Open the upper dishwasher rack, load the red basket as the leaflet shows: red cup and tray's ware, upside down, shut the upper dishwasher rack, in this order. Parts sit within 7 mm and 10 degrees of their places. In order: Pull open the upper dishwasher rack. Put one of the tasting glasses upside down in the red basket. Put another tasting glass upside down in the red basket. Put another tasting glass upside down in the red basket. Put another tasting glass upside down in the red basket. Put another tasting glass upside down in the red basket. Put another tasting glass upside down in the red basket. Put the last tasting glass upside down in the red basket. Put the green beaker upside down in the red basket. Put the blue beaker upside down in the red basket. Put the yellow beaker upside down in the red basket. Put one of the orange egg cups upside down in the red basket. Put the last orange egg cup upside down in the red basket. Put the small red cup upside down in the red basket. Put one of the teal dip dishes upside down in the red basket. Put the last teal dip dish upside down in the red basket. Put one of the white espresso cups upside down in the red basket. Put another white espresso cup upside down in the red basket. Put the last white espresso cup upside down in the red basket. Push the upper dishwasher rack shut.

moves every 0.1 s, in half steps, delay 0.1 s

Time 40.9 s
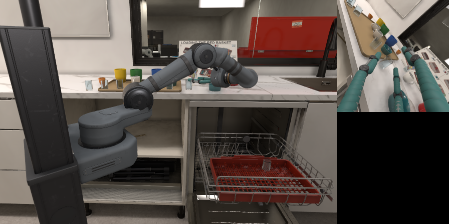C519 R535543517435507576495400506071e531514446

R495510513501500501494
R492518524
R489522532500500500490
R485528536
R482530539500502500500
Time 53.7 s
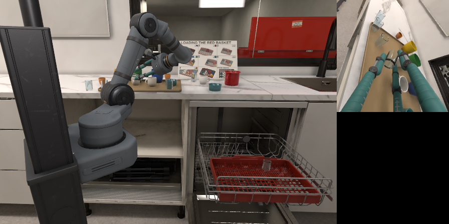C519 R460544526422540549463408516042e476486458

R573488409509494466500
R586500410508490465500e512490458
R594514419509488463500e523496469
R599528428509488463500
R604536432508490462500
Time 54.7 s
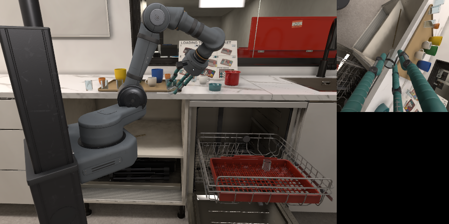C519 R510554487452573548414449491042e490483439

R607566462502488462500
R607568467501488463500
R608570472499486465500
R608572474497486465500
R608574477497486465500
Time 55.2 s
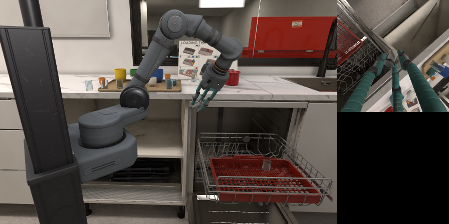C519 R539573478471585545405479478042e505489437

R605576480497486465500e548542504
R604576481495486466500
R604578484494486467500
R605580486494486467500
R604580490494486467500
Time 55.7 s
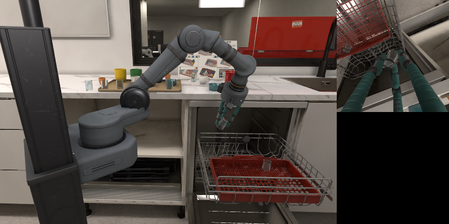C519 R567593472491592538407506464042e521501437

R602582494491484467500
R602582497489484469500
R602584500489484469500
R599584503489484469500
R592582509491486470500
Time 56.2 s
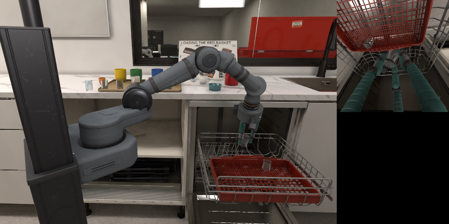C519 R594616470510595531418526449042e535519439

R579572513491488473500
R562560516489488477500
R541540514493492484500
R522522512497496489500
R511510506
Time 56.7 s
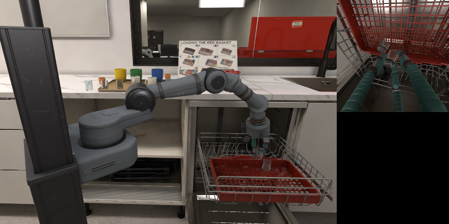C519 R613633473526593525431536437042e543537442

hold
hold
hold
hold
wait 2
R501504501499502501500
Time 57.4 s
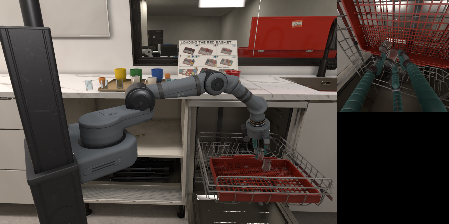C519 R614635474528593525432537437042e543539443

R501512501
R501526501497504500500
R501538501
R500548503500504500500
R501550501
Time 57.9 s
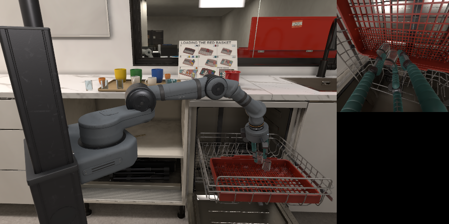C519 R614641474528593522431536438042e543543444

R500540500
R500528500
R500518500
R501510501
hold
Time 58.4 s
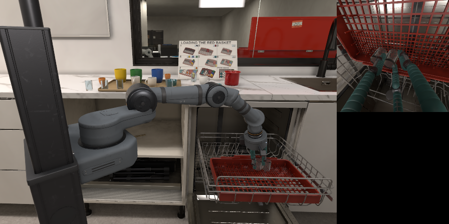C519 R615650474528593523430536439042e545551444

hold
R499500499
hold
hold
R500500500500500500514
R500500500500500500505
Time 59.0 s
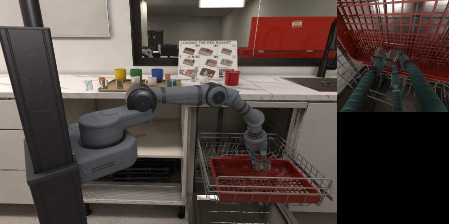C519 R614650474528593523430536439042e545551444

hold
hold
hold
hold
R500496500
R496490498e493494504
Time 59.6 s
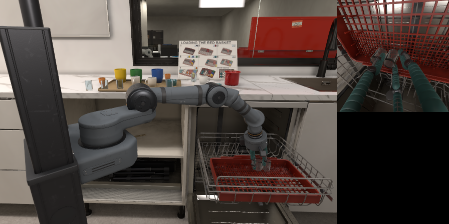C519 R614650474528593523430536439047e545551444

R493478496
R489468494
R479456490501502501500
R468444492504504504500
R452432493507506510500
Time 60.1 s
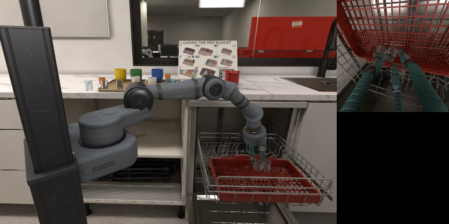C519 R611642472528593523429537440047e542543444

R441424496512510516500
R429414498518514525500
R419408502520518530500
R416404508523522536500
R413402513527524543505
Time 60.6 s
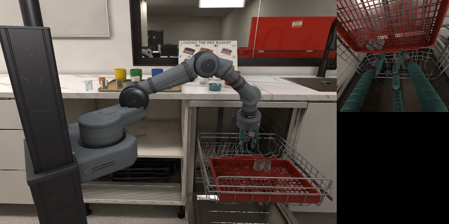C519 R593619472515593534416530455047e533521440

R412404515527526549500
R410404519527526554509
R409404523524528560500
R409404526522526564503
R409406532519524570500
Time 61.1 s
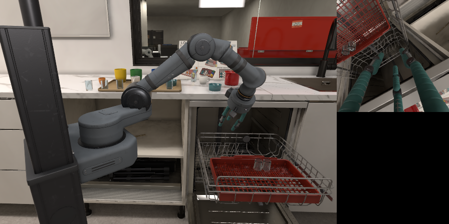C519 R569593477486583555402494483057e527506433

R409406534517524573504
R410408539514520575500
R410410542511516578504
R411412546507514577500
R411414551504510576505
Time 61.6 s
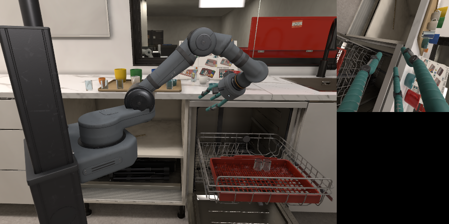C519 R545568487452554569424435499066e527502430

R409418558501504574500
R412424564498500571500e489508541
R413430571497498564500
R416440577496496554500
R427452575498496541500
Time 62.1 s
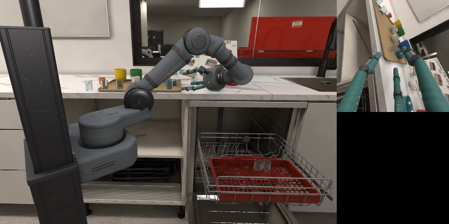C519 R521548504432520571475403503071e523501439

R443466568498496530500
R460478551500496517500
R475488532500498508500
R488496514
hold
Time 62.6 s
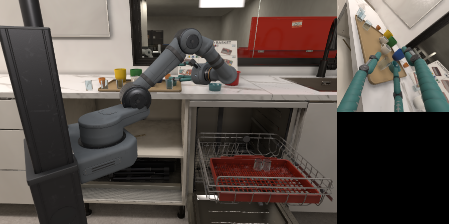C519 R508541518427507568495400505071e518501450

hold
hold
R498504504
R495508513500500500494
R491516522
R487522529500502500490
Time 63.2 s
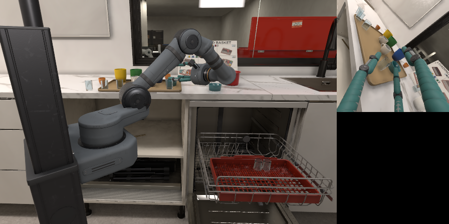C519 R508542519427507568495400505071e517501451

R481528535
R478528535
R481524529
R485518519
R491512511
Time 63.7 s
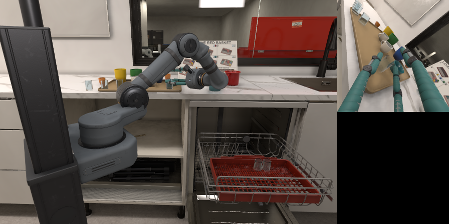C519 R503548527428507569495400505061e516505457

R494506506500500500460
R497502503500500500460
R499502501500500500460
R500500500500500500460
R500500500500500500460
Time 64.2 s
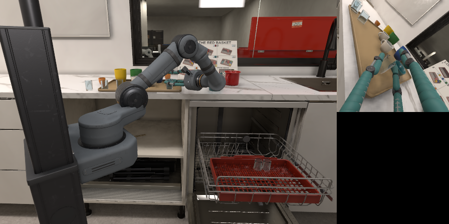C519 R501550529428507569495400505047e515506459

R500500500500500500460
R500500500500500500460
R500500500500500500460
hold
hold
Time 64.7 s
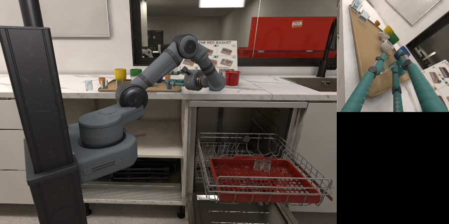C519 R501550529428507569495400505043e515506459

R497492500
R496480498
R490464501
R484452501
R483456500
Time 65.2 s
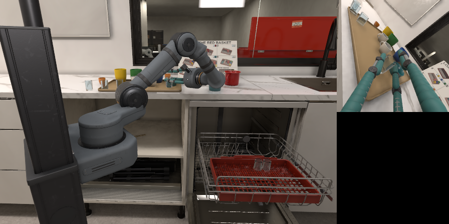C519 R500546529428507569495400505043e513503458

R486468500
R493484501
hold
hold
hold
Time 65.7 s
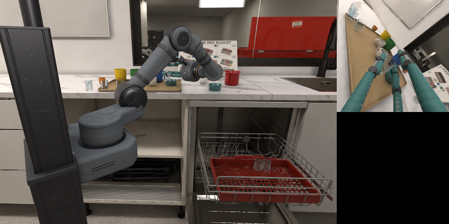C519 R497539529428507569495400505043e509499457

hold
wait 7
R487500498497500497500
R470498495493500490500
R445496494488500481500
R424496495482498475500
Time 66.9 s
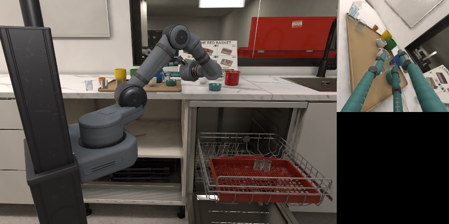C519 R495539529428511569492401507043e505496456

R411498499475498468500
R405502502471496461500
R411506508467494457500
R420510512466494455500
R432514515466496455500
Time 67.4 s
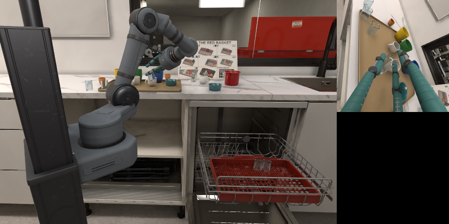C519 R472539529436548560461412528043e474483452

R440518515464496457500e415494512
R449522516463494455500e431502527
R456528517463494455500e445508538
R464530517463494455500
R471532516463492455500
